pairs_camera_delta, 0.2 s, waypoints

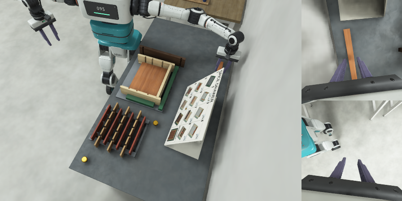R -597 -366 1166, 0 51 86, -68 63 -37, 47. L 450 -199 1227, 0 50 87, -94 -30 17, 42. Base. Camera 1021, 0 -51 -86

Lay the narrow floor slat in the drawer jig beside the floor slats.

R: position x=+0 y=+0 z=+0 | L: position x=+2 y=+8 z=+8 rotation rx=-0.3 ry=+0.3 rz=-0.2 | base forward=+0 left=+0 turn_left=+0.0
